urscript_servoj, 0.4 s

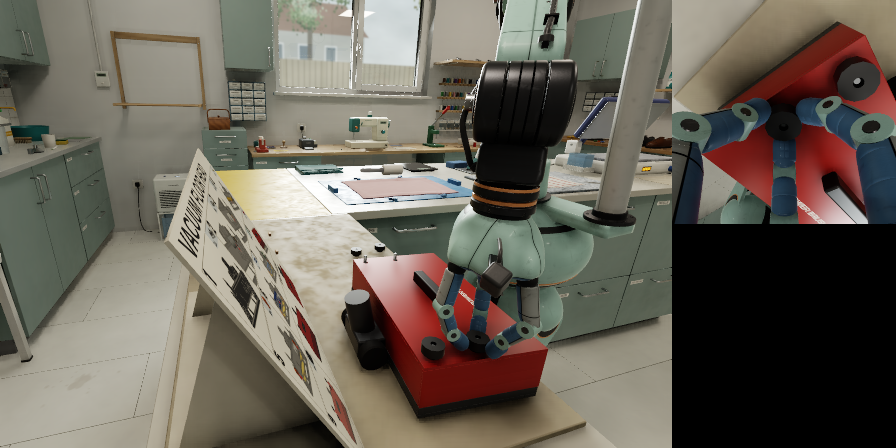R joints -45 45 75 -4 56 118, 425 433 103, 0 0 -100, 33 -94 0, 22, tips 0 -19 147, 16 9 148, -17 10 148. Torso joints 311. Base. Camera 690 705 353, -30 -90 -33, -95 31 2
servoj([-0.7884, 0.7936, 1.3074, -0.0769, 0.9801, 2.0645])
rq_move(216)
set_thumb([0.000, -0.019, 0.147])
set_index([0.016, 0.009, 0.148])
set_middle([-0.017, 0.010, 0.148])
set_torso([0.311])
set_base([0.000, 0.000, 0.0000])

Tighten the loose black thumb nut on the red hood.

servoj([-0.7880, 0.7943, 1.3070, -0.0764, 0.9804, 2.2470])
rq_move(244)
set_thumb([0.000, -0.015, 0.145])
set_index([0.011, 0.006, 0.145])
set_middle([-0.011, 0.006, 0.144])
